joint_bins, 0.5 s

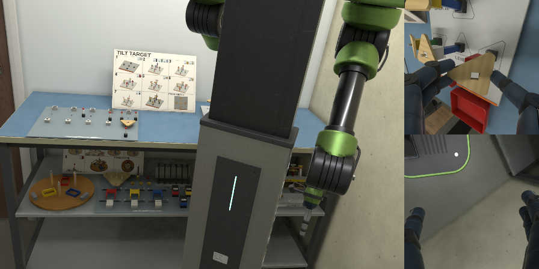R joints 0 -47 123 0 -104 0, 129 -221 758, 20 0 -98, 98 0 20, 126, tips 0 -75 146, 12 74 147, -12 74 147. L joints -12 49 50 4 -96 130, 688 148 971, -27 50 -82, 38 -73 -57, 47, tips 0 33 145, 12 -30 147, -12 -32 147. Torso joints 653. Base. Camera -975 -148 1509, 86 28 -42, 36 -93 12

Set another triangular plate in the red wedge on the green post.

128 128 128 128 128 128 255 128 128 128 128 128 128 128 128 128 129 124 129 127 130 124 67 128 128 128 128 128 128 128 128 128 128 128 128 128
